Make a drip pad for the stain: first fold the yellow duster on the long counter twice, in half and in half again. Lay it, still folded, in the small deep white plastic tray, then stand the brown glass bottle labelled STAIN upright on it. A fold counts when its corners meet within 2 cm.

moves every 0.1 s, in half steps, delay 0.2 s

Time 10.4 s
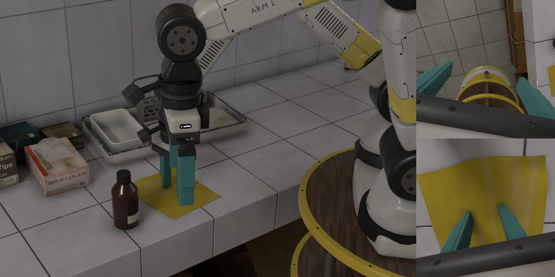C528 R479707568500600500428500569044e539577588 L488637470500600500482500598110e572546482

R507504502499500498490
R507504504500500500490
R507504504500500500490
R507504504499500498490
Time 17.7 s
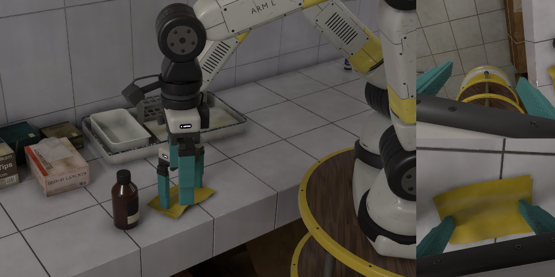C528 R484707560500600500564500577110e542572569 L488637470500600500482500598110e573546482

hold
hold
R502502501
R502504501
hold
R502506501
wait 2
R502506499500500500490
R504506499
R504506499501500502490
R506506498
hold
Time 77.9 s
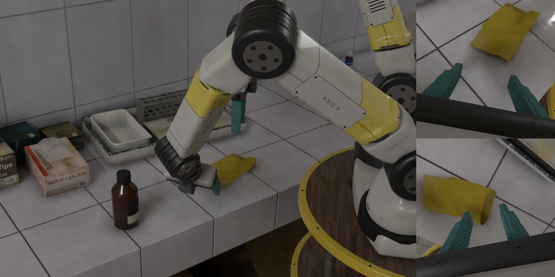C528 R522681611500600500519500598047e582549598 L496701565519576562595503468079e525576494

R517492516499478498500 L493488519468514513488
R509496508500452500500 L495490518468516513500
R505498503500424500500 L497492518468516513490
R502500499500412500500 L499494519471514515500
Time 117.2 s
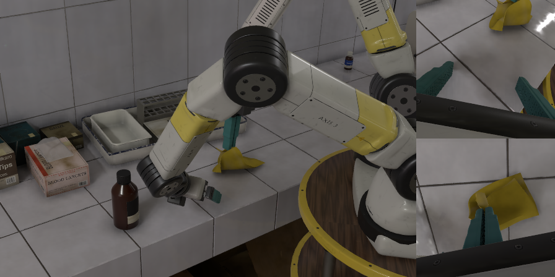C528 R514691596490599491572514568003e573552594 L493701558526565572594500465107e519586480

R502500501499500502500
R510504507492496509500
R518510513485492513500
R522514519482492518500
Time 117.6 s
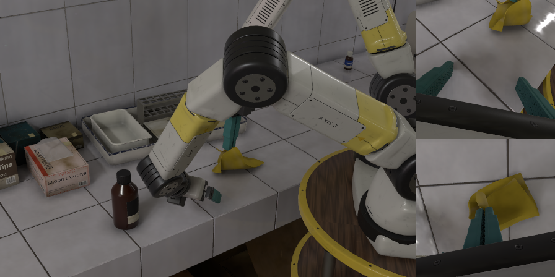C528 R515692597488599488571517568003e574552597 L493701558526565572594500465107e519586480

R524516520479492521500e527518580
R524520520477490521500e527526588
R522524519477490521500e526536597
R520524517478492519500e527542594
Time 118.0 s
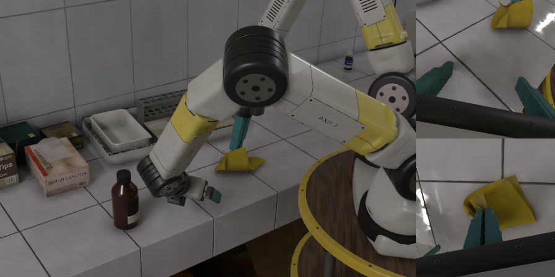C528 R520697601474592470561539568003e580556614 L493701558526565572594500465107e519586480

R515520515482494518500e527544586
R509512510489496512500
R505504503
hold
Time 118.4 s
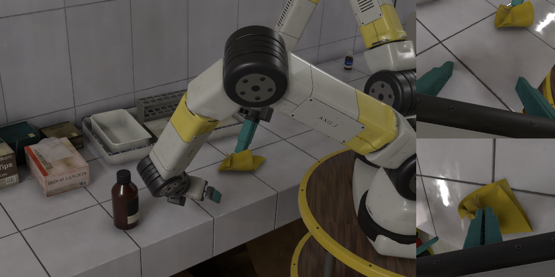C528 R523700604466585459554553565003e586564630 L493701558526565572594500465107e519586480

hold
L524488510500496500480
L547478520498492501460
L559474525498490501460
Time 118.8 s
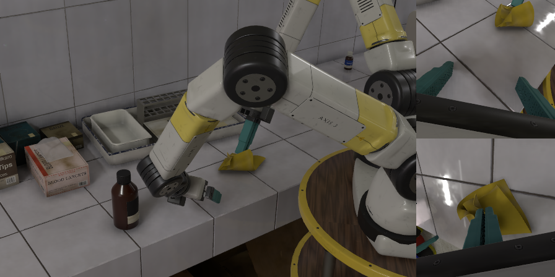C528 R523700604466585459554553565003e586564631 L495701559526565572594500467107e520585479

L562472528498490501460
L564470527498488501500
L565470529498488501460
L563474532500488500460
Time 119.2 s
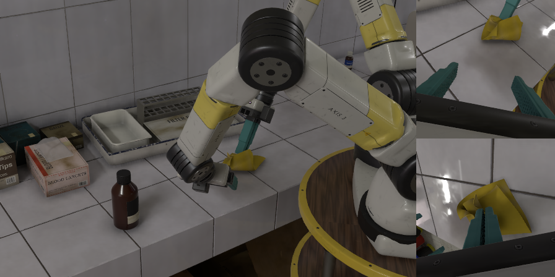C528 R523700604466585459554553565003e586564631 L508695565519566573597500475071e527577478

L562478536500490500460e517484493
L560484541498490501460
L555490547498488501460
L550500544496490499460
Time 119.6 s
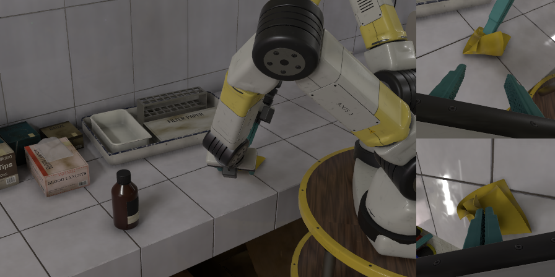C528 R523700604466585459554553566003e586564631 L522690574512567573599500483055e531573475

L542504538496492499467e443610425
L537500541498492501500e432644422
L535496548501488502500e436640464
L541500557499488502500e438618516
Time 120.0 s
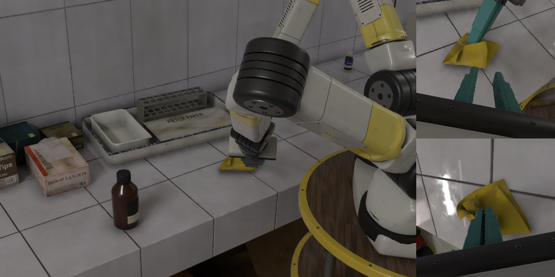C528 R523700604466585459554553566003e586564631 L531690583508569572600499490017e520594462

L541506561499488502500e444596552
L535512563498490501500e450576573
L520524563498494501500e460564578
L506532563e469554573
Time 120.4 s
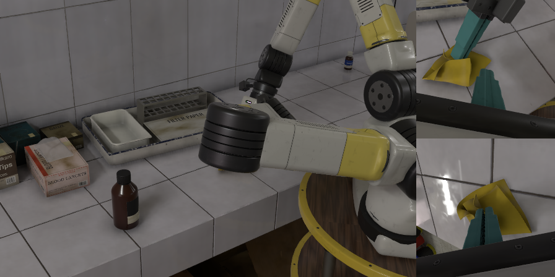C528 R523700604466585459554553566003e586564631 L539692596501571571600500499000e508616471

L500536556e479548564
L499534546e485542550
L498530528e492536529
L498526509e495530512
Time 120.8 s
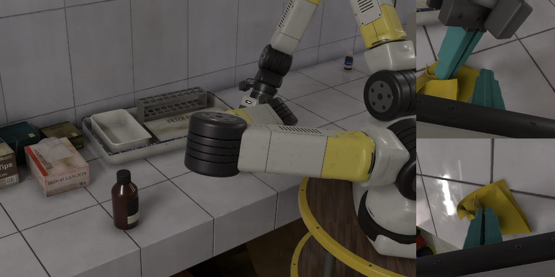C528 R523700604466585459554553566003e586564631 L539699609500571571600500499000e503626485

L500514500
L499504498
hold
hold
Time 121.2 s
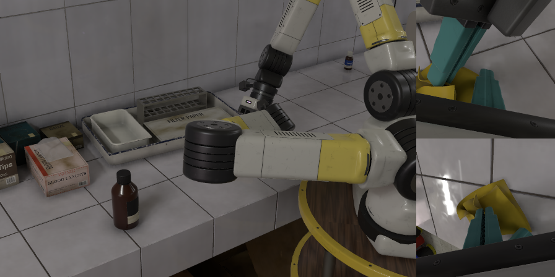C528 R523700604466585459554553565003e586564631 L539703611500571571600500499000e502631487

hold
L502500499
L502502499
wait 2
L501500498
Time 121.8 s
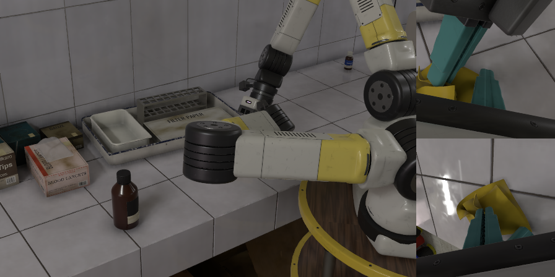C528 R523700604466585459554553566003e586564631 L539704611500571571600500500000e502631487

hold
L501502498
hold
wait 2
L504500499
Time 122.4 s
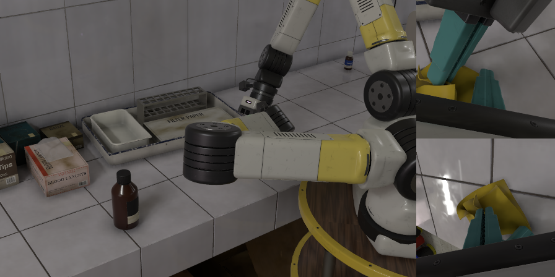C528 R523700604466585459554553565003e586564631 L539704611500571571600500500000e502631487

L504502499
L502502499
hold
L501502498
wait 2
R511498501497496503500
R518500505495494506500
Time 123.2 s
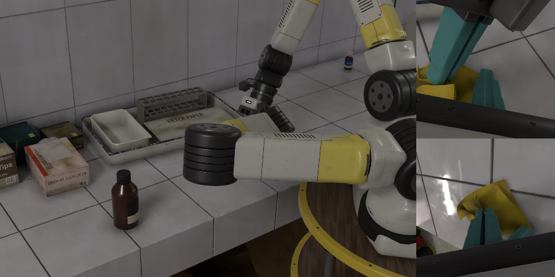C528 R523700604466585459554553566003e586564631 L539705611500571571600500499000e502632487

R521504508495492506500
R519508507495490504500
R514514506495490504500
R512514505495492504500
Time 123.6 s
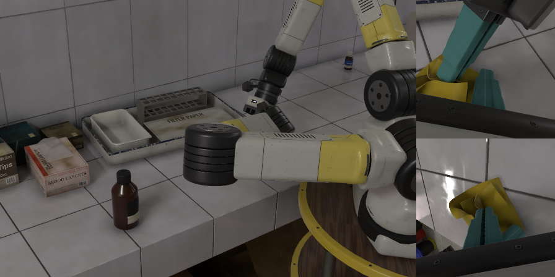C528 R526701606466582454548557567003e588566635 L539705611500571571600500499000e502632487

R507508502
R502502499500498500500
hold
hold
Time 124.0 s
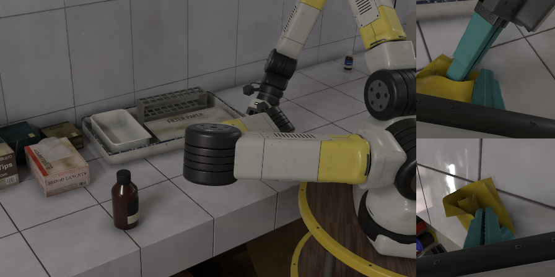C528 R528704607467581451545559567003e588569638 L539705611500571571600500499000e502632487

hold
hold
R501498496
hold
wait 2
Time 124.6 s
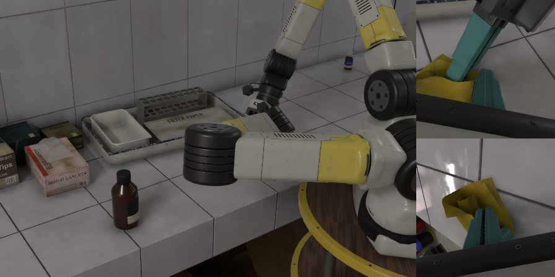C528 R528704607467581451545559567003e588569638 L539705611500571571600500499000e502632487

R501500498502498499500
R502500499504496499500
R502500499505496496500
R502500499503496497500
hold
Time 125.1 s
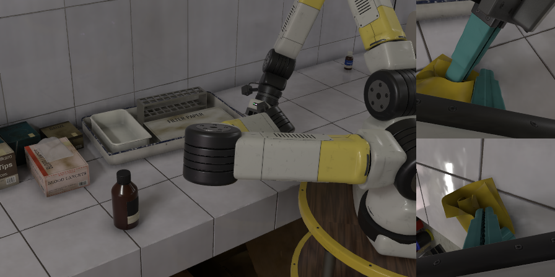C528 R528704607469582452544557569003e587568636 L539705611500571571600500499000e502632487

R502500499502498499500
hold
hold
hold
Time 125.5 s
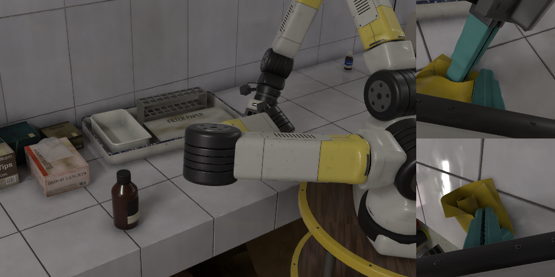C528 R528704607471583452543556571003e586568636 L539705611500571571600500499000e502632487

R501502498
R501504498
R502504499
R502502499
R501502498
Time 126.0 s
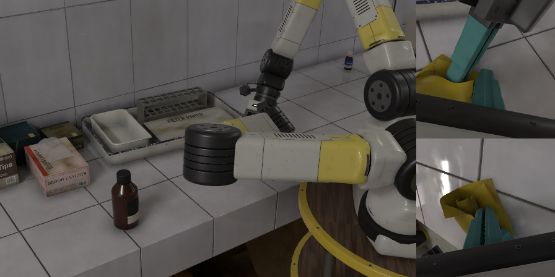C528 R528705607471583453543556571003e585569636 L539705611500571571600500499000e502632487

hold
hold
L504490491
L507478479
L505470474
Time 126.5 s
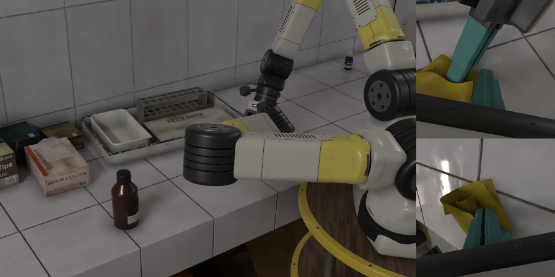C528 R528705607471583452543556571003e585569636 L539704610500571571600500500000e502631486

L502468470e510466470
R502502499500500500495 L499468469e511466466
L493470469e514462463
L485476469e517460460
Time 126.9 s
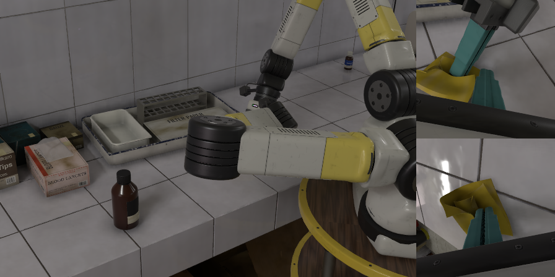C528 R528705607471583452543556571003e585569636 L539698605500571571600500500000e504623480

L477482469e517462460
L469494472
L466504476
L468512482
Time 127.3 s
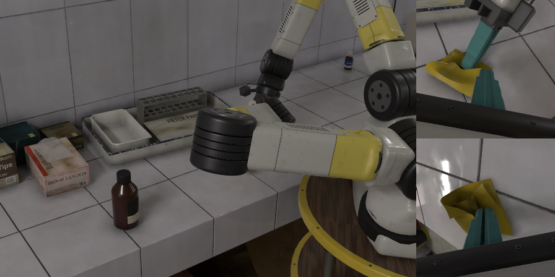C528 R528705607471583452543556571002e585569637 L535694598500571571600500500000e508616471

L473520487
L487528499e493528498
L503534510e484550511
L510530514e485548515
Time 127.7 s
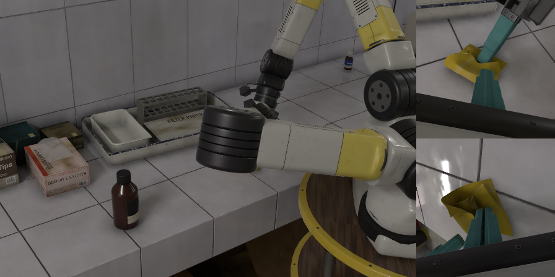C528 R528705607471583452543556571002e585569637 L528697595500571571600500500000e508616469

L512522511e489538513
L508512506
R501504498
R501502498
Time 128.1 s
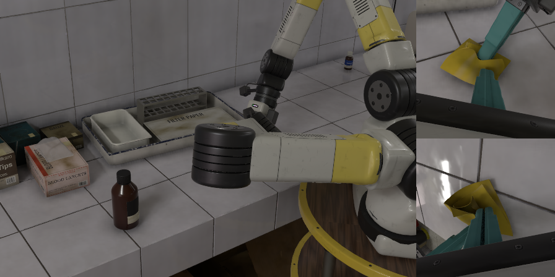C528 R528705607471583452543556571002e585569637 L530703598500571571600500499000e506625471

hold
hold
L502502499
L502506499
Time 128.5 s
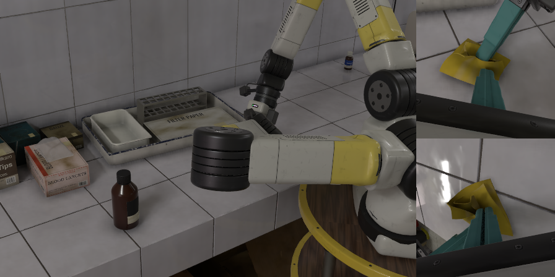C528 R528705607471583452543556571002e585569636 L530703598500571571600500500000e506625471

hold
L502502499
hold
L501502498
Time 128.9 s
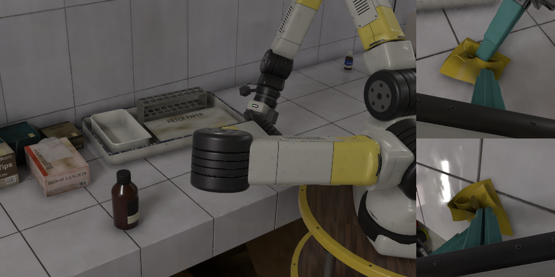C528 R528705607471583452543556571002e585569636 L530704598500571571600500499000e506626471

hold
hold
L502504499
hold
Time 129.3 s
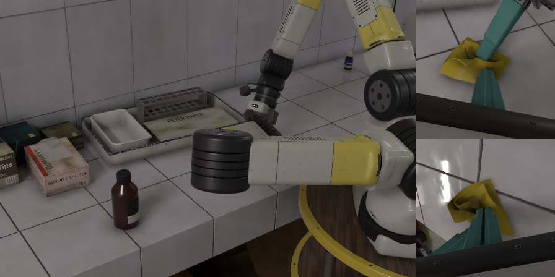C528 R528705607471583452543556571002e585569636 L530704598500571571600500499000e506626471

hold
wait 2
R502498499500500500509
R502498499498498501500
R501498498497496503500
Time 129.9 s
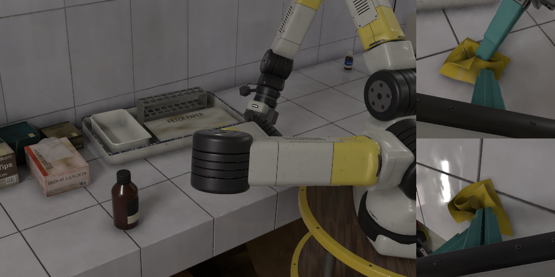C528 R528705607471583453543556571002e585569636 L530704598500570571600500499000e506626471

R502498499495496504500 L499502498
R502498499495496504509
R502498499496496501500
R502498501496496501500
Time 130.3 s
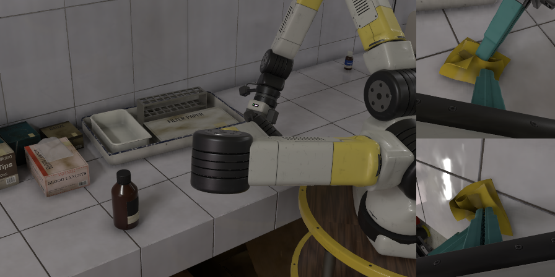C528 R528705607470581449541559570003e586570638 L530704598500570571600500499000e506626471

L502504499
L502504499
hold
hold
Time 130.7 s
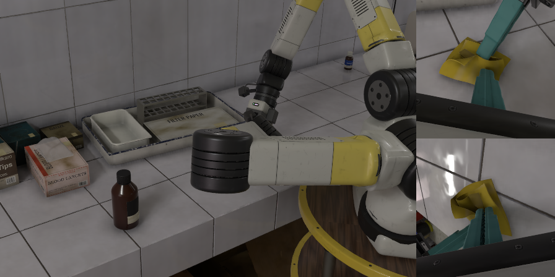C528 R528705607471580447539560570003e586571639 L530704598500570571600500499000e506626471

hold
R503498503499498502500
R506496507497496503500
R507496509497496503500
R507496509496496501500
R507496509496496501500
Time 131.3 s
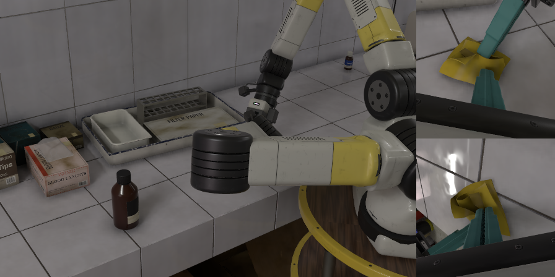C528 R528704609471578445536562569003e587572640 L530704598500570571600500499000e506626471

R505496509
R504498505499498502500
hold
hold
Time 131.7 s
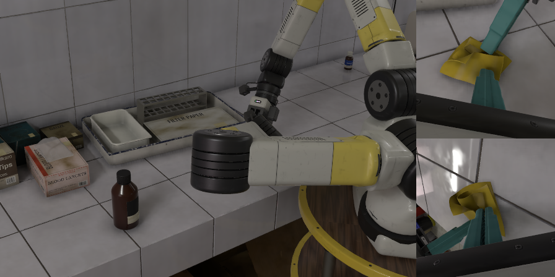C528 R529704611471577443534564569003e587573641 L530704598500570571600500499000e506626471

R502498499
R502498499500500500510
R502498501499502498500
R503498503499502498511
R504498505 L501504498
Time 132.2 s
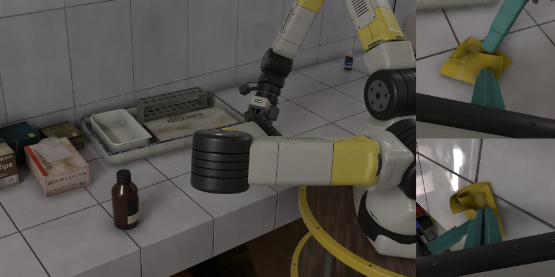C528 R529704611471577443534564568012e588573642 L530704598500570571600500499000e506626471

R507496509
R511488516502500499500
R512480521504500499500
R508466521507500496500
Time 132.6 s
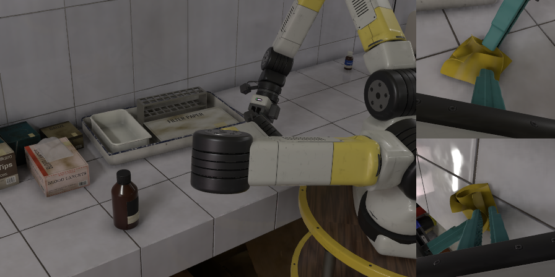C528 R530703613471577443535564568014e589572641 L530704598500570571600500499000e506626471

R501454516514502492500
R490450507520504490500
R483450499522506490500
R482454495521506488500
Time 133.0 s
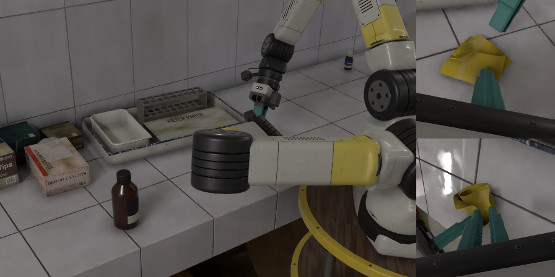C528 R530694617474584451539555574014e590562630 L530704598500570571600500499000e506626471

R486460494518504491500
R493476496511502495500
L501506498
hold
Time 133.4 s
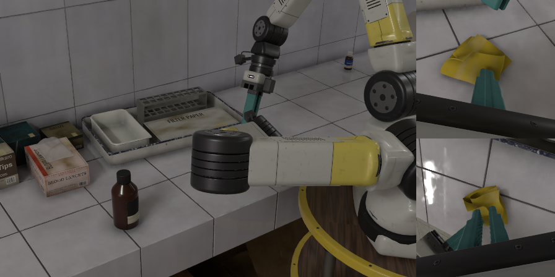C528 R527686616479591463545542579014e590554617 L530704598500570571600500499000e506626471

hold
R501500496502490501500
R500502492506482505503 L501504498
R499502490508476506500
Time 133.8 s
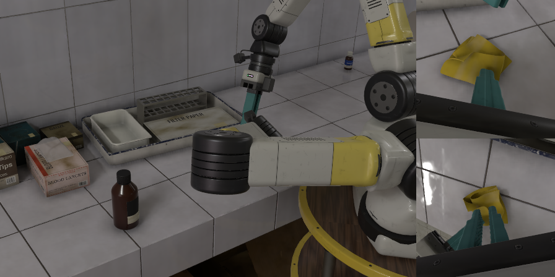C528 R527686616480591464543542580014e590555617 L530704598500570571600500499000e506626471

R499504490508470506505
R499504488509468508500
R498504486510468507507
R498502486510468507500 L501506498
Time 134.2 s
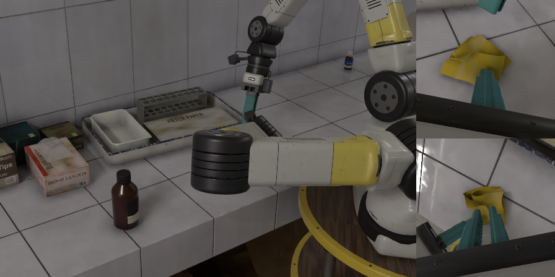C528 R526687614483592465523538590019e589555617 L530704598500570571600500499000e506626471

R498502486510466507500
R498504486511466509500
R498504486511466509503
R499504488510468507500 L501504498
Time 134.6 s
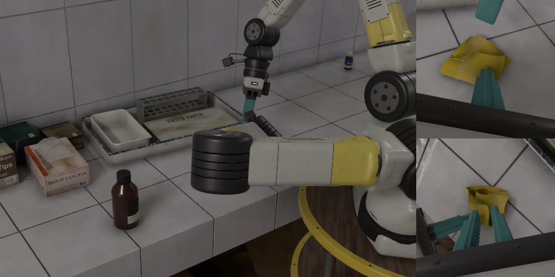C528 R525688611486594469496531595021e587555616 L530704598500570571600500499000e506626471

R497502488510468507500
R496502487509466508500
R499504488509466508504
R499504488510468507500
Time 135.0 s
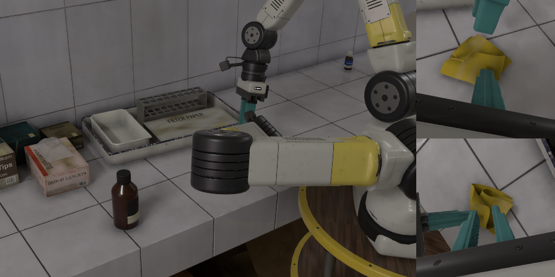C528 R524689608488595472471523593024e586555616 L530704598500570571600500499000e506626471

R498502486510468507500 L501506498
R499502488510470507500
R497502490508474506500
R498502492506480505500
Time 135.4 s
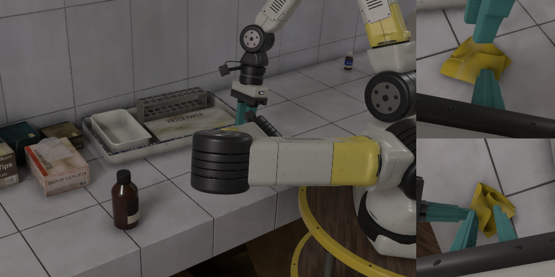C528 R523690606488597477448514584028e585554614 L530704598500570571600500499000e506626471

R500502494506484505503
R501500496
hold
R502498499500500500500
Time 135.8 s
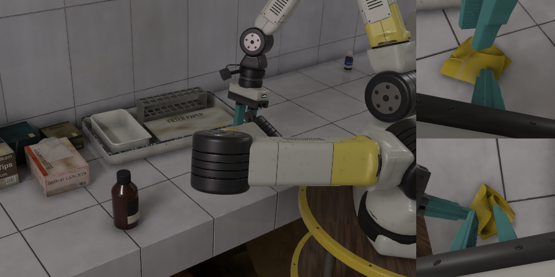C528 R523690605488597479438509578031e585554614 L530704598500570571600500499000e506626471

hold
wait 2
R492508488502500501500
R483518478506500500500
R486528479
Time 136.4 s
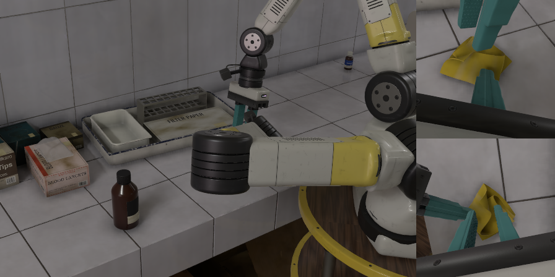C528 R522691604488597480437508578031e584555614 L530704598500570571600500499000e506626471

R491532484504500501500
R497532490
R499528496
R499514502
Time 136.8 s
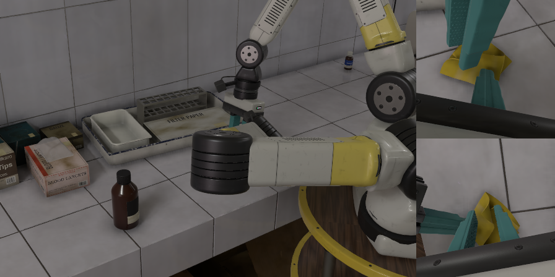C528 R519698600488598483437506578031e576558613 L530704598500570571600500499000e506626471

R497500505
R498494507
R496492507
R495492506
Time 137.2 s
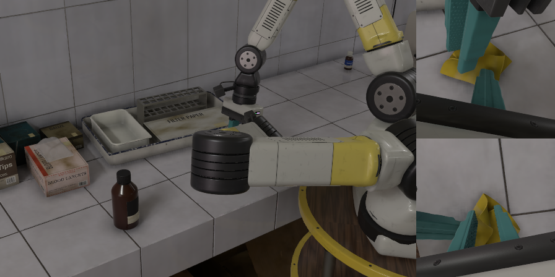C528 R519700601488598483437506578031e575559614 L530704598500570571600500499000e506626471

R495494506
R496496507
R496498507
hold
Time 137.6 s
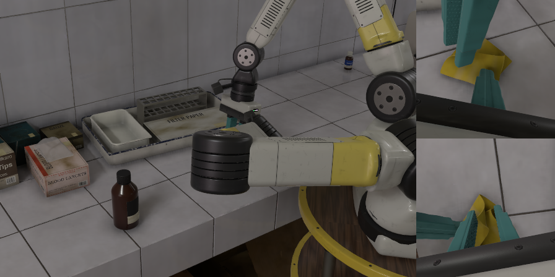C528 R517699603488598483437506578031e575559615 L530704598500570571600500499000e506626471

hold
hold
R501500502500500500491
R501502502500500500483
R502502501
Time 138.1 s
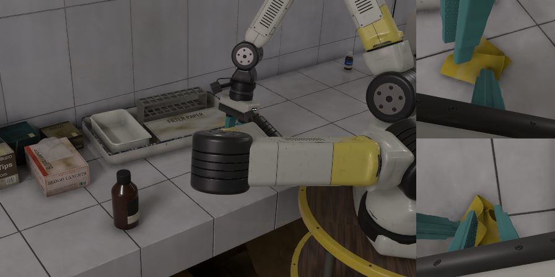C528 R517699604488598483437506578031e575559615 L530704598500570571600500499000e506626471

R502502501500500500469
R502502501
R502502499
hold
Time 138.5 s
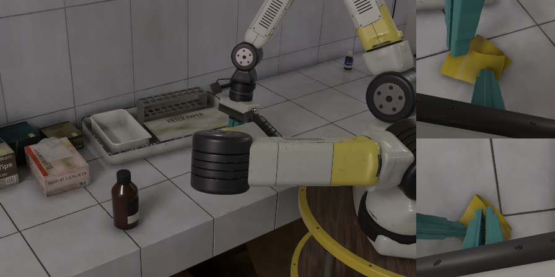C528 R517699604488598483437506578002e574560616 L530704598500570571600500499000e506626471

hold
hold
R506500505494504493500
R509502510488508487500
R510502512485510485500
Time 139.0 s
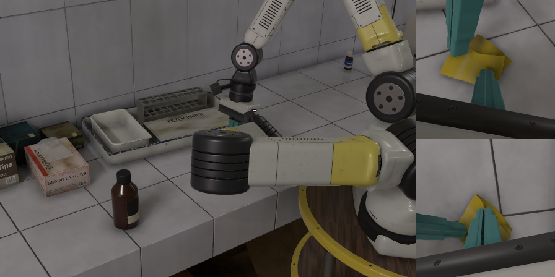C528 R517700604490598481439509578002e574560617 L530704598500570571600500499000e506626471

R510502512485510485500
R512502511485510485500
R512504511485510484500
R512504511485508484500
